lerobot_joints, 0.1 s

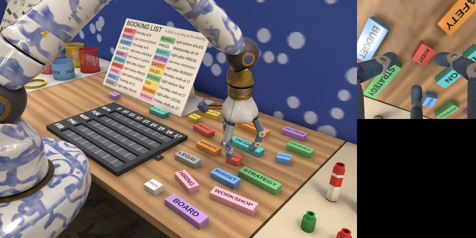R joints 16 42 -11 92 15 43 -42, 548 -203 63, 9 1 -100, 99 12 9, 59, tips 0 -38 147, 32 19 147, -32 19 147. Torso joints 505. Base. Camera -114 -608 514, 66 61 -44, 68 -73 1
{"j1.pos": 15.9, "j2.pos": 42.4, "j3.pos": -11.3, "j4.pos": 92.0, "j5.pos": 15.3, "j6.pos": 42.9, "j7.pos": -42.2, "grip.pos": 42, "thumb_x.pos": 0.0, "thumb_y.pos": -38.1, "thumb_z.pos": 146.6, "index_x.pos": 32.3, "index_y.pos": 18.8, "index_z.pos": 146.5, "middle_x.pos": -32.3, "middle_y.pos": 18.8, "middle_z.pos": 146.5, "t1.pos": 505.0, "forward.pos": 0.0, "left.pos": 0.0, "turn_left.pos": 0.0}

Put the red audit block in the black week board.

{"j1.pos": 14.9, "j2.pos": 45.2, "j3.pos": -10.7, "j4.pos": 89.2, "j5.pos": 16.1, "j6.pos": 41.5, "j7.pos": -40.5, "grip.pos": 42, "thumb_x.pos": 0.0, "thumb_y.pos": -38.4, "thumb_z.pos": 146.6, "index_x.pos": 32.6, "index_y.pos": 19.0, "index_z.pos": 146.6, "middle_x.pos": -32.6, "middle_y.pos": 19.0, "middle_z.pos": 146.6, "t1.pos": 505.0, "forward.pos": 0.0, "left.pos": 0.0, "turn_left.pos": 0.0}
